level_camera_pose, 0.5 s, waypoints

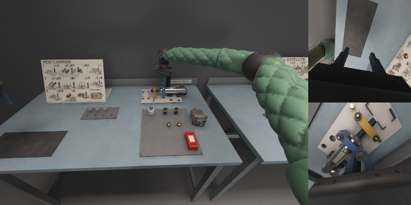R 68 440 807, 0 100 0, -88 0 47, 22. L -634 324 377, 0 100 0, -6 0 100, 62. Base. Head 0 38. Camera 540, 0 62 79, 100 0 0
R517610452500600500412500547022 L342581344500600500494500600062 B500500500 E500500

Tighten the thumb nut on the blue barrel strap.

R517610452500600500499500600000
